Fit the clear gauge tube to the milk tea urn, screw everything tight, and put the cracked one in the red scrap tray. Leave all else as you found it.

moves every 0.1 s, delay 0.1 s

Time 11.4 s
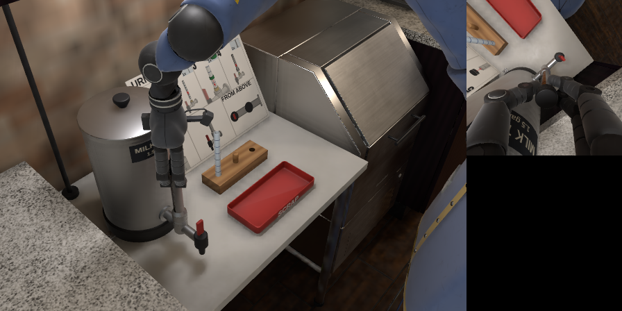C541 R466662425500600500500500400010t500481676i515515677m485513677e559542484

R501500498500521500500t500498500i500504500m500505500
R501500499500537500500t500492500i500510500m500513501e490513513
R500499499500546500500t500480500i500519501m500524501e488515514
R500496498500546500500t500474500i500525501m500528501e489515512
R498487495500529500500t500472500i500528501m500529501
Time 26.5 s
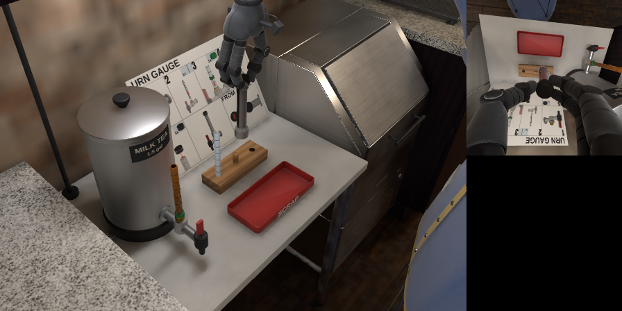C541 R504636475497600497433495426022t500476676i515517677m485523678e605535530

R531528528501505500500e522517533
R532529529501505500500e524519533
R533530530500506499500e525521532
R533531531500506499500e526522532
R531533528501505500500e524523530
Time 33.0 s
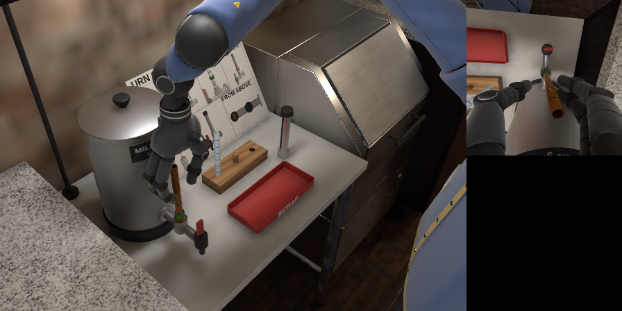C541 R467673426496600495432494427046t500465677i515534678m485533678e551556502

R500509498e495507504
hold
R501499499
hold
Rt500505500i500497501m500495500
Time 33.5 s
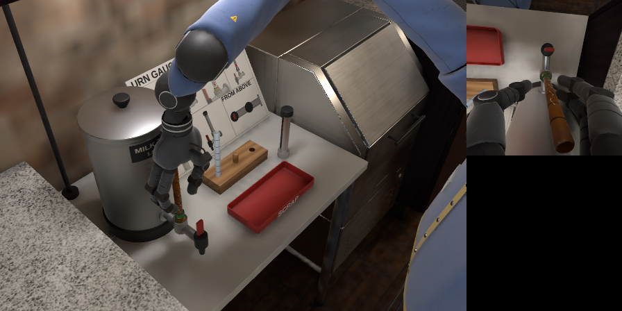C541 R467679426496600495432493427046t500465677i515534678m485533678e549559503

R499499498t500506500i500496501
R498499496500501500500t500506500m500495500
Rt500506500i500494500m500495500
R500499498500500500500t500506500i500494500m500495500
Rt500506500i500494500m500495500
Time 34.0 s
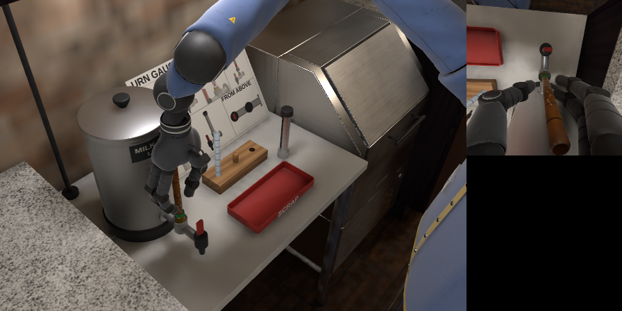C541 R467679425496600495431494428033t500473677i515529678m485527678e548560502

Rt500506500i500494500m500495500
Rt500506500i500494500m500495500
Rt500506500i500494500m500495500
Rt500506500i500494500m500495500
Rt500506500i500494500m500495500
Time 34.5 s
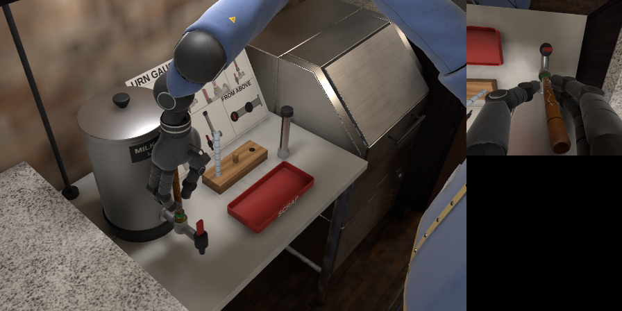C541 R467679425496600495432493427015t500482677i515520679m485520678e548560502

Rt500506500i500494500m500495500
Rt500506500i500494500m500495500
Rt500506500i500494500m500495500
Rt500502499i500498499m500499499
Rt500504497i500496497m500497498
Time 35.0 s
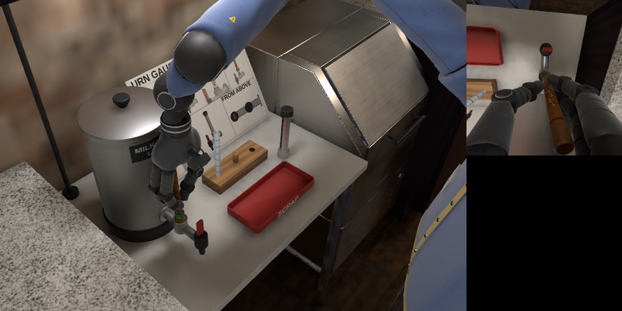C541 R467679425496600495432493427003t500488678i515514679m485515679e548560502

Rt500508496i500494497m500494497
Rt500509496i500493497m500493498
R501496499m500493498
R501493500
R500491499t500506497i500496498
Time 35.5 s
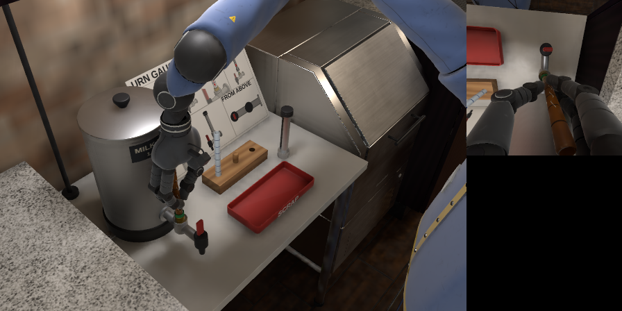C541 R467678425496600495432493427001t500490676i515512678m485514678e549559502

R500489498t500505498i500497499m500495498
R500489497
R500489498
R501490499
R501490499
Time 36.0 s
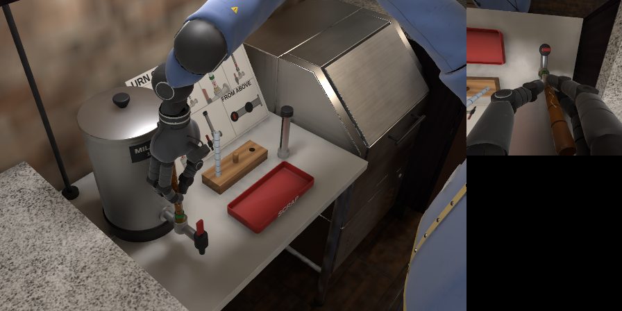C541 R467673425495600495432493427001t500489676i515512678m485514678e550557502

R501489499e504494497
R501488499500499500500
R501486500
R503486501501497499500
R510491505501492495500
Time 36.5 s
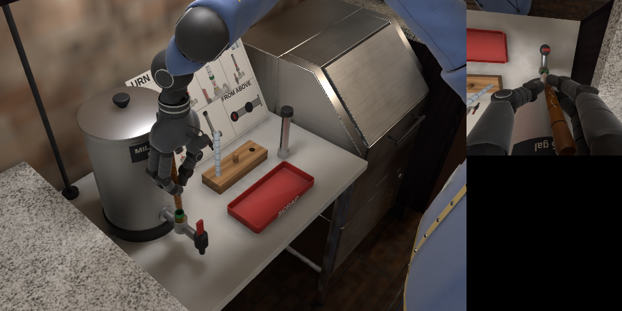C541 R467667425496600495433493426001t500489676i515512678m485514678e553554501

R518497510501487492500
R521503513501485491500
R521507514501484491500t500507497i500496499m500494498e502495492
R521511513502484490500m500493497
R520511512502484490500t500508496i500495498
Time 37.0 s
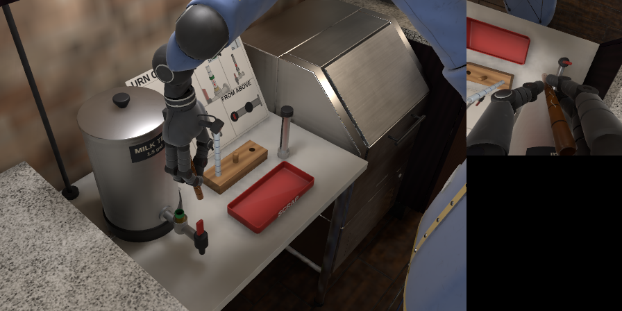C541 R477668432511599498453503412001t500490676i515512678m485514678e556550499

R519510513502484491500m500492497
R519509514501484491500i500494498m500493498
R520509513501484490500
R521510512502484490500
R520511511502484491500e497493473
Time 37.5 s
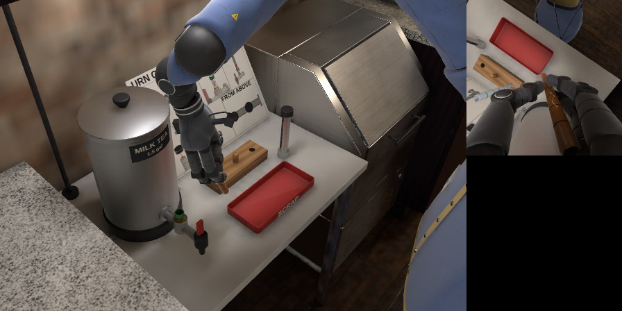C541 R488674440527596505483510402000t500490676i515511678m485514678e556547492

R520512511502484491500
R521512512502485491500
R521512513502485491500
R521511514502484491500
R521511514502484491500e493501477
